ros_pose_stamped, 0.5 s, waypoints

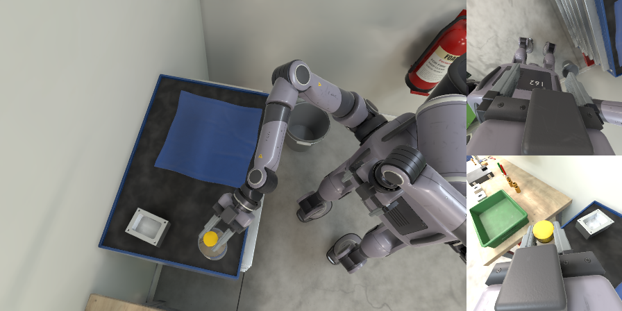R 646 -175 215, 88 20 -44, 22 -98 -1, 37. L 275 -55 293, 0 0 -100, 0 -100 0, 94. Camera 655 -55 1070, -20 -31 -93, -84 54 0
right_pose: {position: {x: 0.6464, y: -0.1753, z: 0.2153}, orientation: {x: -0.844, y: -0.091, z: -0.526, w: 0.060}}
right_gripper: {position: 0.0366}
left_pose: {position: {x: 0.2745, y: -0.0550, z: 0.2932}, orientation: {x: 1.000, y: 0.000, z: 0.000, w: 0.000}}
left_gripper: {position: 0.0940}

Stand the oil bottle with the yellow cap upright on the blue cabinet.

right_pose: {position: {x: 0.6456, y: -0.1742, z: 0.2049}, orientation: {x: -0.843, y: -0.091, z: -0.526, w: 0.061}}
right_gripper: {position: 0.0269}
left_pose: {position: {x: 0.2739, y: -0.0548, z: 0.2931}, orientation: {x: 1.000, y: 0.000, z: 0.000, w: 0.000}}
